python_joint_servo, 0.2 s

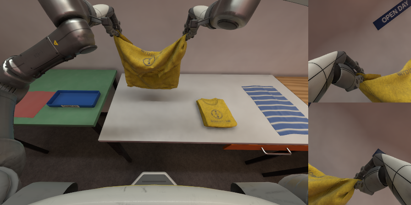R joints 97 72 -66 115 -125 65 -113, 655 -144 1280, 50 8 -86, 85 15 50, 0, tips 18 45 134, 27 57 137, 5 48 134, -11 51 132. L joints 65 58 -37 130 38 -85 64, 657 166 1283, 49 -9 -87, -85 15 -50, 0, tips 20 -57 129, 28 -62 136, 6 -58 134, -11 -53 132. Torso joints 756. Base. Head 0 50. Camera 133 0 1450, 64 0 -77, 0 -100 0
right.servo_j([1.691, 1.252, -1.150, 2.008, -2.181, 1.131, -1.968])
right.gripper.move(0.000)
right.move_thumb(0.018, 0.045, 0.134)
right.move_index(0.027, 0.057, 0.137)
right.move_middle(0.005, 0.048, 0.134)
right.move_ring(-0.011, 0.051, 0.132)
left.servo_j([1.131, 1.008, -0.644, 2.272, 0.656, -1.488, 1.111])
left.gripper.move(0.000)
left.move_thumb(0.020, -0.057, 0.129)
left.move_index(0.028, -0.062, 0.136)
left.move_middle(0.006, -0.058, 0.134)
left.move_ring(-0.011, -0.053, 0.132)
torso.move(0.756)
base.move(0.000, 0.000, 0.000)
head.move(0.001, 0.874)

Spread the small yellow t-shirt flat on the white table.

right.servo_j([1.693, 1.253, -1.149, 2.017, -2.177, 1.139, -1.963])
right.move_thumb(0.023, 0.086, 0.110)
right.move_index(0.018, 0.029, 0.122)
right.move_middle(0.005, 0.038, 0.128)
right.move_ring(-0.011, 0.052, 0.132)
left.servo_j([1.126, 1.011, -0.641, 2.267, 0.656, -1.480, 1.105])
left.move_thumb(0.022, -0.082, 0.113)
left.move_index(0.020, -0.036, 0.124)
left.move_middle(0.006, -0.046, 0.128)
